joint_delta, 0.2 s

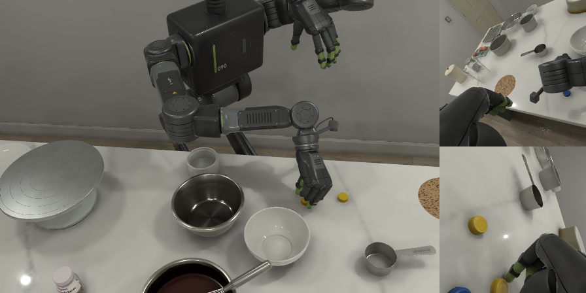R joints 97 22 -91 77 -131 88 -126, 641 -156 17, -2 -37 -93, 100 -9 1, 30, tips 21 2 124, 16 54 126, 5 40 64, -10 38 59, -22 38 54. L joints 118 17 -63 98 78 -114 75, 436 22 282, 0 0 -100, -100 0 0, 96, tips 15 12 123, 21 -106 124, 4 -106 125, -13 -107 122, -28 -104 102. Torso joints 230. Camera 1150 -657 884, -65 35 -68, 55 83 -11

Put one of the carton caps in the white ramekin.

R500500500500499500501497t496503500i500501501m500500501r500500500l500500500
